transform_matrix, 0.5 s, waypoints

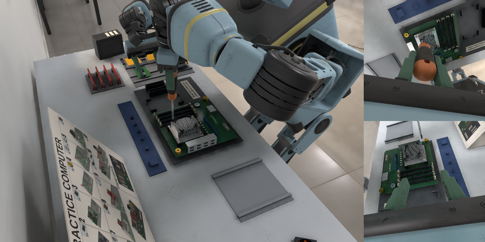R 411 -128 168, -1 83 -56, 100 1 0, 60. L 417 87 264, -3 -10 -99, -54 -84 10, 31. Base. Camera 659 735 732, -29 -69 -66, -92 40 -2
right matrix: -0.002 1.000 -0.005 0.411 0.557 0.006 0.830 -0.128 0.830 -0.001 -0.557 0.168; gripper: 0.060
left matrix: 0.841 -0.540 -0.025 0.417 -0.540 -0.836 -0.102 0.087 0.034 0.100 -0.994 0.264; gripper: 0.031
base: 0.000 0.000 0.000

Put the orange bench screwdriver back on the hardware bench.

right matrix: -0.002 1.000 -0.008 0.427 0.503 0.008 0.864 -0.097 0.864 -0.002 -0.503 0.199; gripper: 0.057
left matrix: 0.976 -0.217 -0.009 0.437 -0.208 -0.923 -0.325 0.062 0.062 0.319 -0.946 0.259; gripper: 0.000
